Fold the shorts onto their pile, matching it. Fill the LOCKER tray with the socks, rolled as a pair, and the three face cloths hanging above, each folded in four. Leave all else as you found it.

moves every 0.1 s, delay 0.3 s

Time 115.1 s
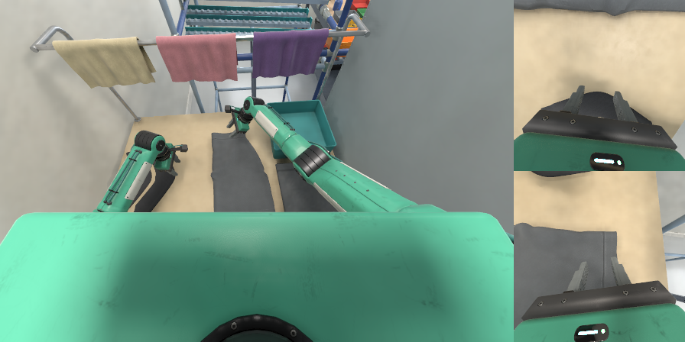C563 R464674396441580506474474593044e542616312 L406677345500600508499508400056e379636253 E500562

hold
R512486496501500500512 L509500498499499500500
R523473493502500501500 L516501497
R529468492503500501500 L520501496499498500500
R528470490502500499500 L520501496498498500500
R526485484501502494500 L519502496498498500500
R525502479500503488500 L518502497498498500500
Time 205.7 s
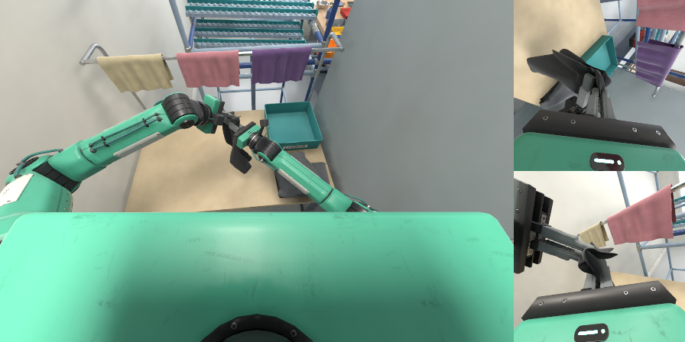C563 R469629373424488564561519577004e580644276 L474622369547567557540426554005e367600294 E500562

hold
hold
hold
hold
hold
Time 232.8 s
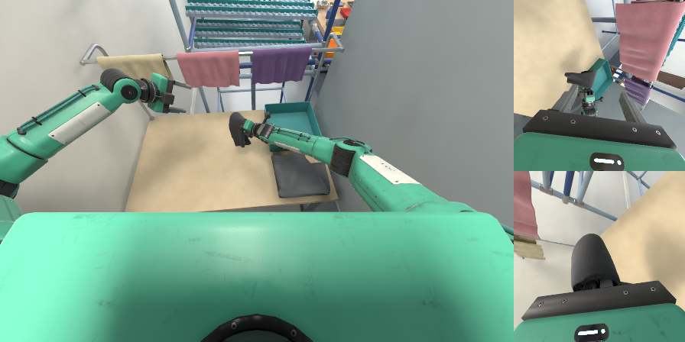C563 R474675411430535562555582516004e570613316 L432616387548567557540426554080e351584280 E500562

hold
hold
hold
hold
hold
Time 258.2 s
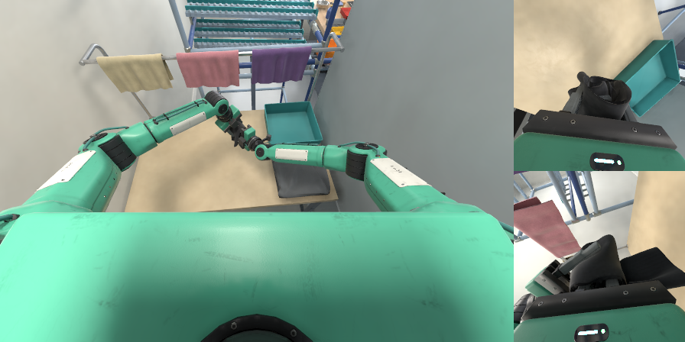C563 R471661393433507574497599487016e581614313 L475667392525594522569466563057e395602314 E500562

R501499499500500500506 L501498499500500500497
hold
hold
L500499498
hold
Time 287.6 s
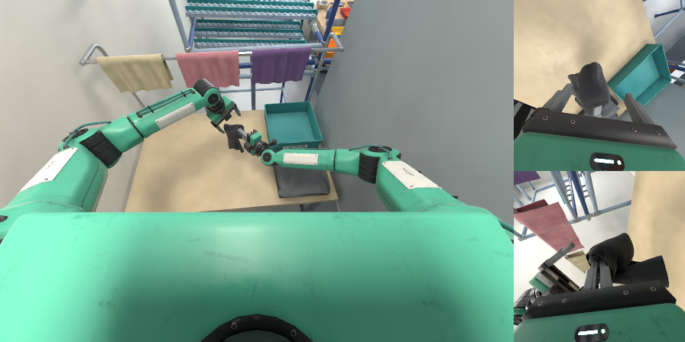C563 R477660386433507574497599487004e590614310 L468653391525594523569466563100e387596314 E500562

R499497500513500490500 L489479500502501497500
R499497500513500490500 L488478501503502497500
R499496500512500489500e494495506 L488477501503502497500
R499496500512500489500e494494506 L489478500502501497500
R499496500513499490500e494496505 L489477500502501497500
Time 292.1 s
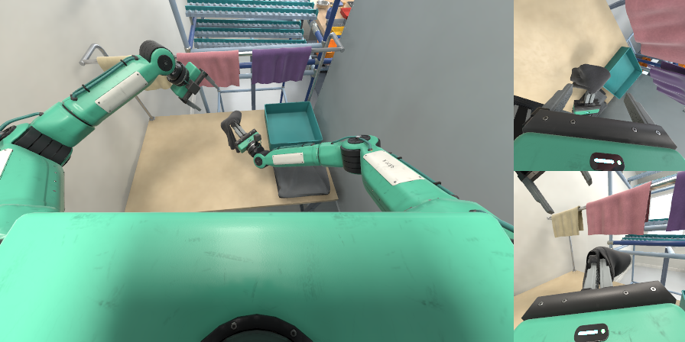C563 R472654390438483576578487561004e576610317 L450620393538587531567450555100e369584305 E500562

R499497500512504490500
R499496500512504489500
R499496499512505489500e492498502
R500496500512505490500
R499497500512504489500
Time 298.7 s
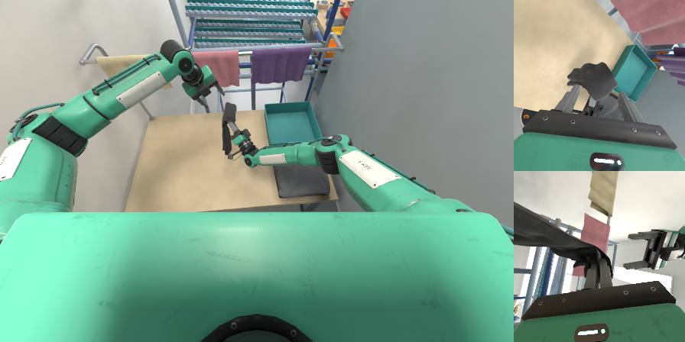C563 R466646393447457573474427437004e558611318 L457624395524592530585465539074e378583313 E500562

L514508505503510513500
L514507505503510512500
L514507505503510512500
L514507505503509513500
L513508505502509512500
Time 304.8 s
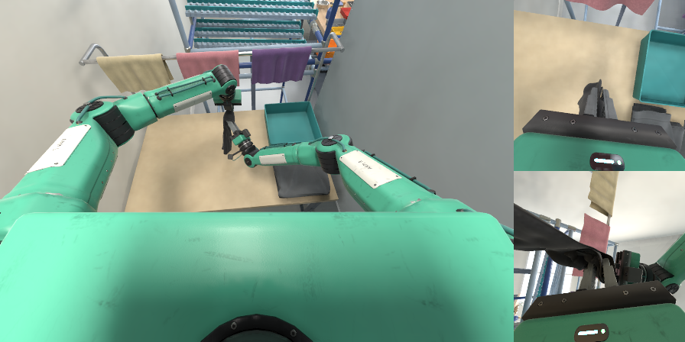C563 R466646393447457573474427437015e558611318 L468647407495593536600504505009e401585325 E500562

hold
hold
hold
hold
hold
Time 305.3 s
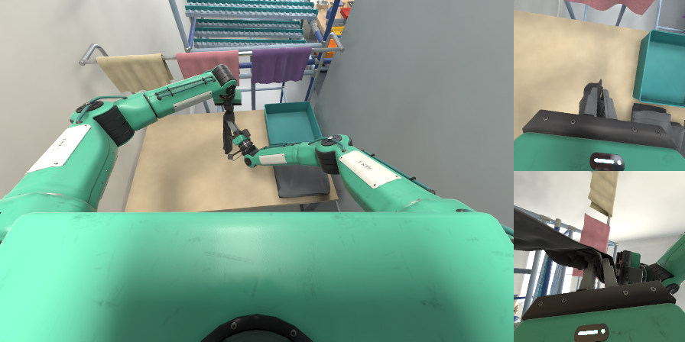C563 R466646393447457573474427437015e558611318 L468647407495593536600504505009e401585325 E500562

L500499497501497499500
L499499496502493498500e499500499
L498499496503491497500
L498498496503492497500
L497499495502492497500
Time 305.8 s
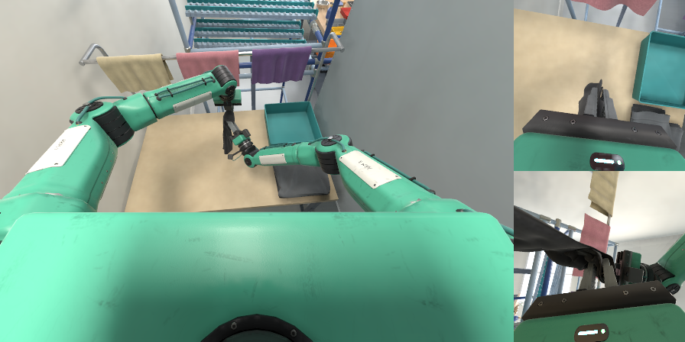C563 R466646393447457573474427437015e558611318 L468647406495593537600503506009e401586325 E500562

L497499496502491497500
L498500495503491496500
L498500495503492497500
L498500494502492497500
L498499494502492497500
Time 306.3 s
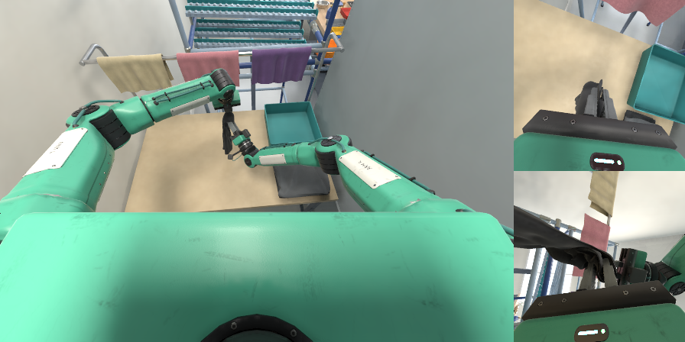C563 R466647393447457573474427437015e558611318 L466648405494591540597496524008e398587323 E500562

R501498499 L498500494503492497500
L499500494503492497500
L498500494502491497500
L498500494502491497500
L499500494502492497500
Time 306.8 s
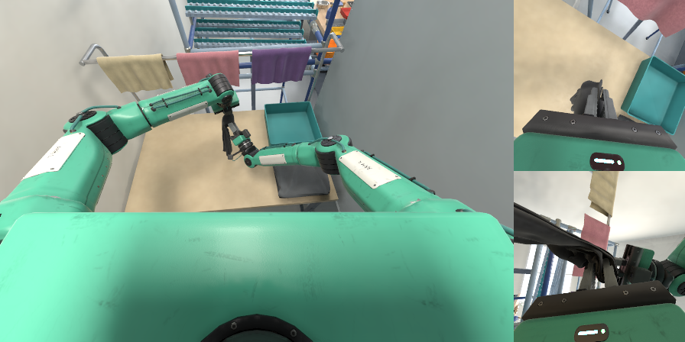C563 R466647393447457573474427437015e558611318 L464648403493590544592489537008e395589321 E500562

L499500494502493497500
L500500495502495498500
hold
hold
hold
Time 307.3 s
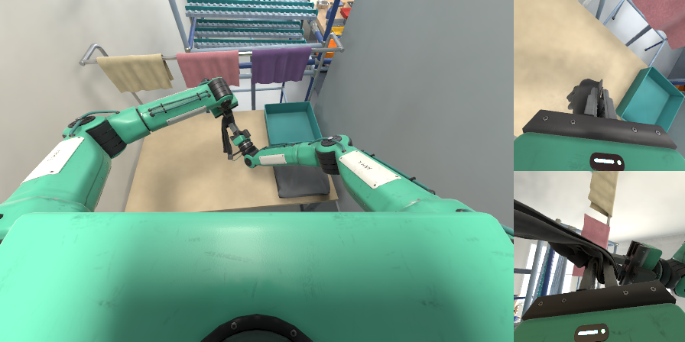C563 R466647393447457573474427437015e558611318 L463648401492588546585482550008e394592319 E500562

hold
hold
hold
hold
hold
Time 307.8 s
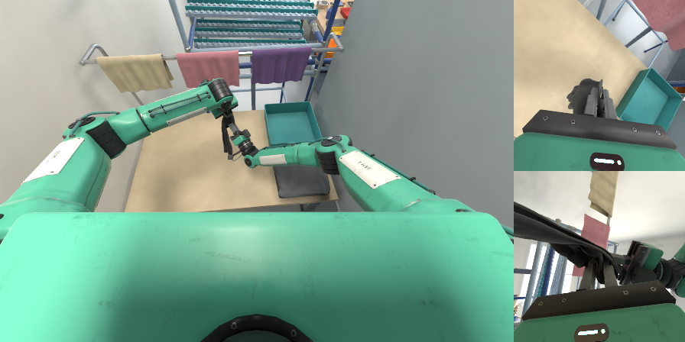C563 R466647393447457572474427437015e558611318 L463649400491588547584481551008e393592319 E500562

hold
hold
hold
hold
L502500496
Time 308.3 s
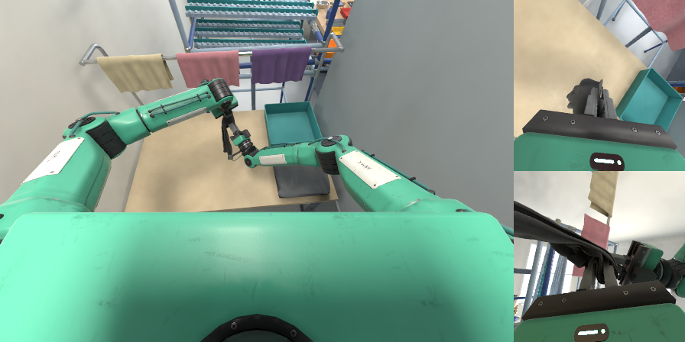C563 R466647393447457572474427437015e558611318 L463649400491588547584481551008e393592319 E500562

L503501495
L504502494
L504502493
L504502493
L504503493
hold
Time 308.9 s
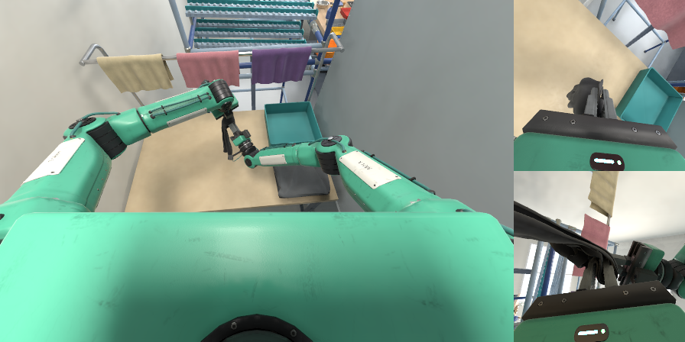C563 R466647393447457573474427437015e558611318 L464649399491588547584481551008e393592319 E500562

L504502495
hold
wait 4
R499495503500500500485
hold
hold
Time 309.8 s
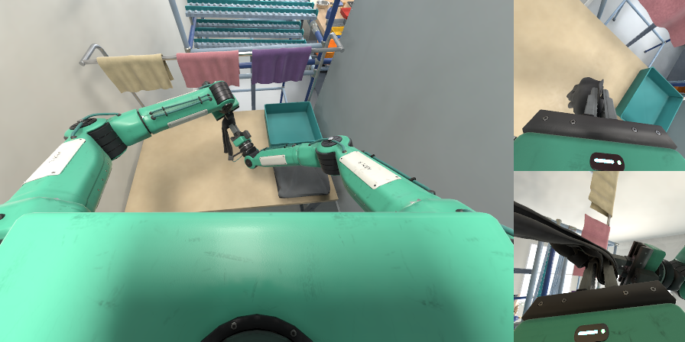C563 R466647392446457572474427437015e559611317 L464649399491588547584481552008e394593319 E500562

hold
hold
hold
hold
hold
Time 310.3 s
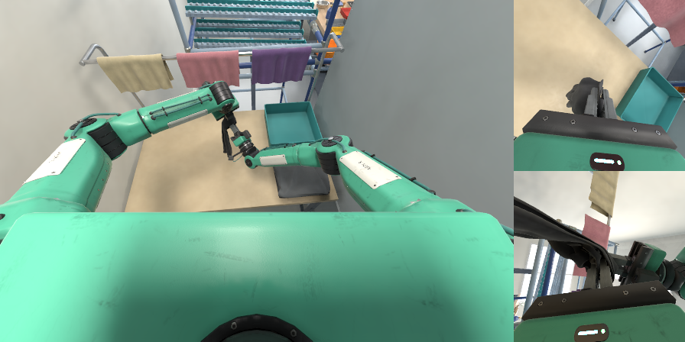C563 R466647392446457573474427437004e559611318 L464649399491588547584481552008e394593318 E500562

hold
hold
hold
hold
hold
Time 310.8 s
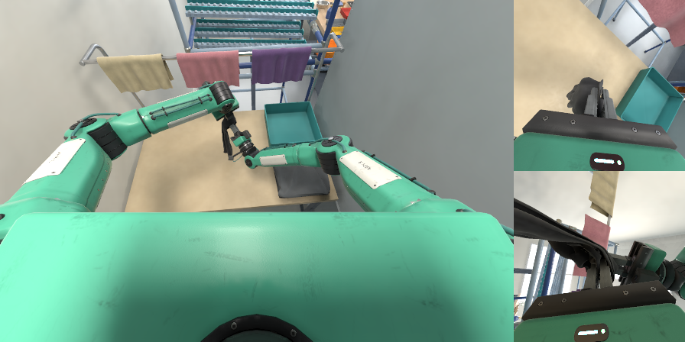C563 R466647392446457573474427437004e559611318 L464649399491588547584481552008e394593319 E500562

hold
hold
hold
hold
hold
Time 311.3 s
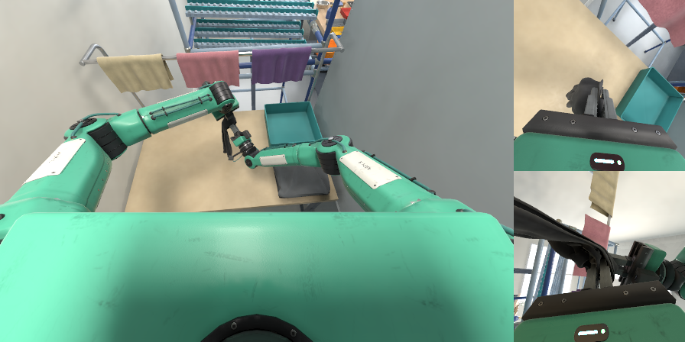C563 R466647392446457573474427437004e559611318 L464649399491588547584481552008e394593319 E500562

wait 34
L502500497499501500540
L501499498499501500540
L501499498499501500540
L501497498500500500540
L501488495500500500540
L501479491500500500527
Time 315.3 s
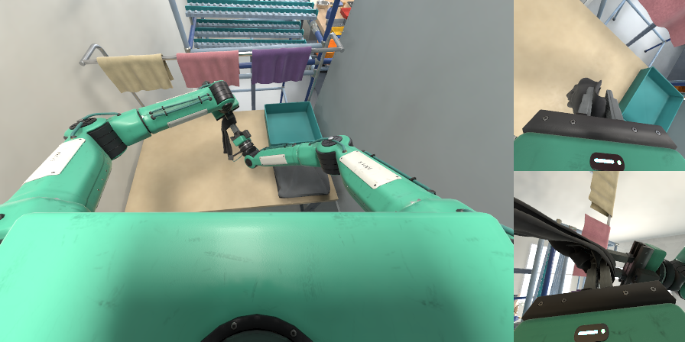C563 R466647393446457573474427437004e558611318 L464649399491588547584481551034e393593319 E500562

L502474489
L502474489
R501499498 L502473490
L500474490499500499500
L494479494497500493500
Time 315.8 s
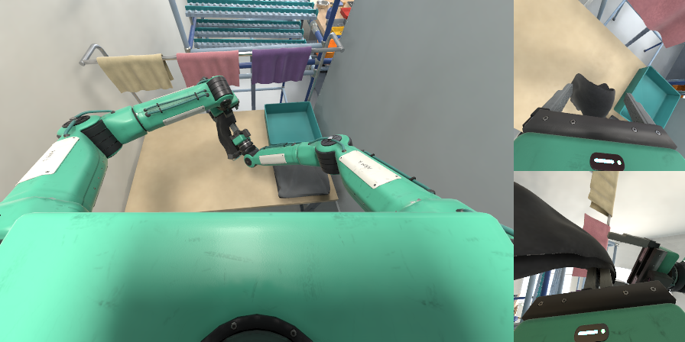C563 R466647393446457573474427437004e558611318 L464642396491588547584481551100e391590319 E500562

L487484499495500487500
L484486500494500484500
L484486500494501484500e478495487
L484485500494501484500
L485484500495500484500
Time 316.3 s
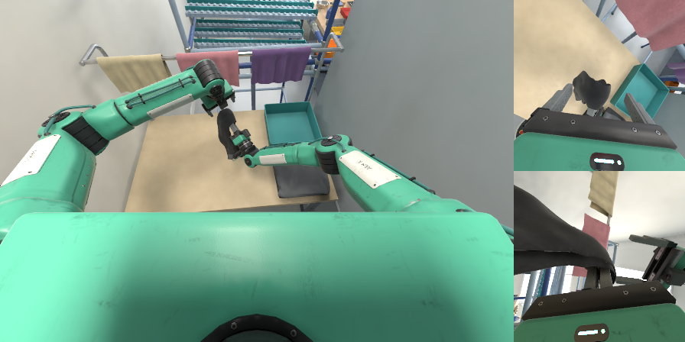C563 R466647393446457573474427437004e558611318 L461631393500590543582475552100e384586316 E500562

L486485500494500484500
L487486500495501485500
L492491500497501490500
L498497498
hold
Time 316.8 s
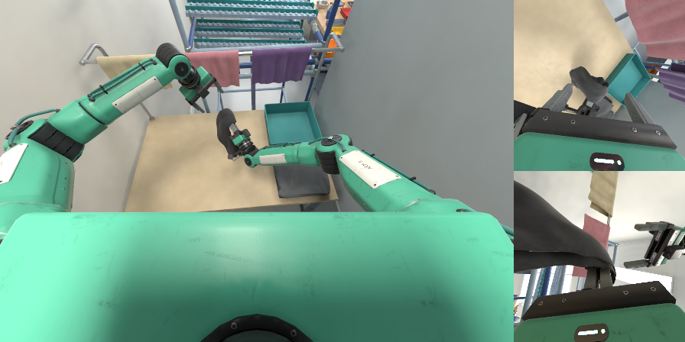C563 R466646393446457573474427437004e558611318 L453623393528590532572458555100e373585309 E500562

hold
hold
hold
hold
hold
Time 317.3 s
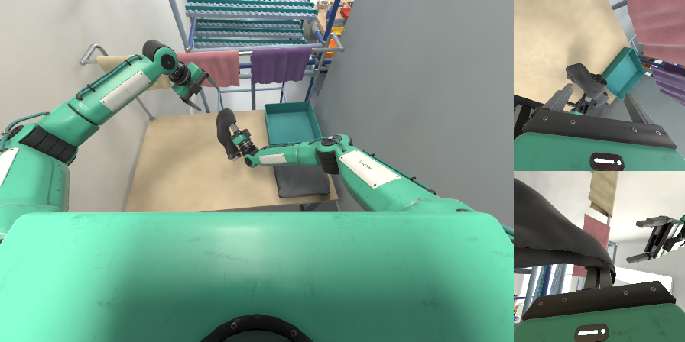C563 R466646393446457573474427437004e558611318 L450621394536588530568453556100e371585306 E500562

L501498499
hold
hold
hold
hold
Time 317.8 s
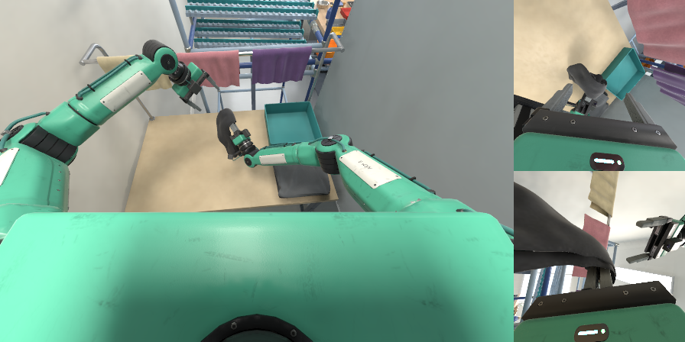C563 R466646393446457573474427437004e558611318 L450621394536588530568453556100e371585306 E500562

hold
hold
hold
hold
hold
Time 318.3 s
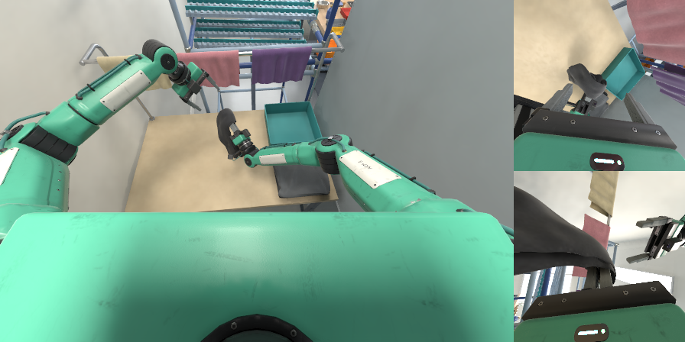C563 R466646393446457573474427437004e558611318 L450621394536588530568453556100e371585306 E500562

hold
hold
hold
hold
hold
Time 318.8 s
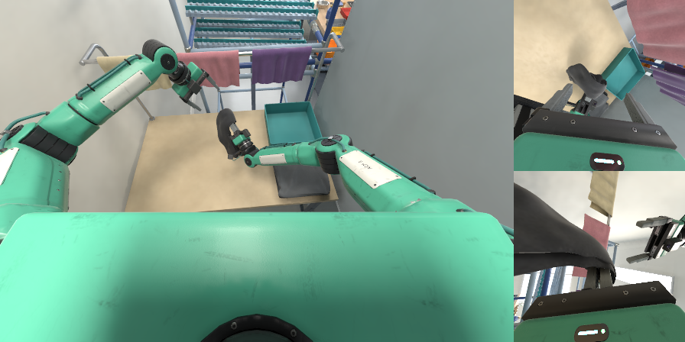C563 R466646393446457573474427437004e558611318 L450621394536588530568453556100e371585306 E500562

hold
hold
hold
hold
hold
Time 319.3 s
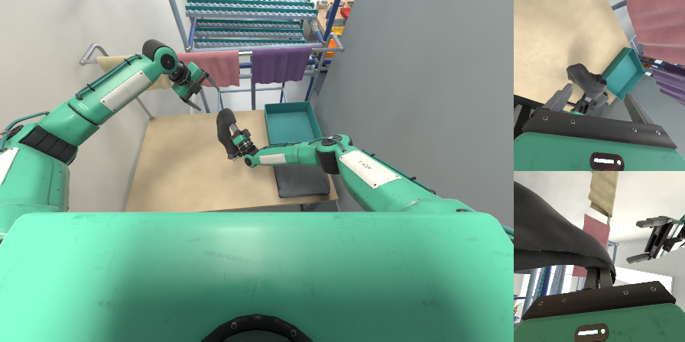C563 R466646393446457573474427437004e558611318 L450621394536588530568453556100e371585306 E500562

hold
hold
hold
hold
hold
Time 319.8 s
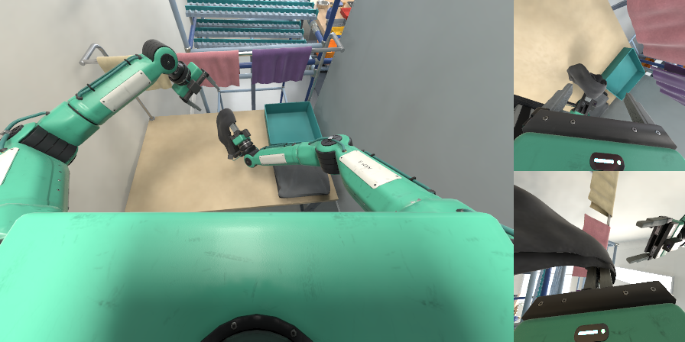C563 R466646393446457573474427437004e558611318 L450621394536588530568453556100e371585306 E500562

hold
hold
hold
hold
hold
